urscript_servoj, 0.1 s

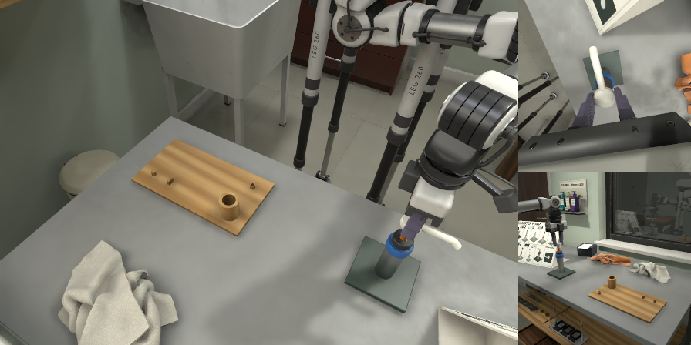R joints -90 102 82 101 77 95 71, 632 310 187, 1 0 -100, 99 12 1, 34. Torso joints 608. Base. Camera 1050 299 678, -54 -39 -75, -59 80 1
servoj([-1.5725, 1.7732, 1.4295, 1.7578, 1.3466, 1.6628, 1.2404])
rq_move(176)
set_torso([0.608])
set_base([0.000, 0.000, 0.0000])

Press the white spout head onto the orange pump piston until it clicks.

servoj([-1.5692, 1.7665, 1.4412, 1.7559, 1.3539, 1.6584, 1.2419])
rq_move(255)
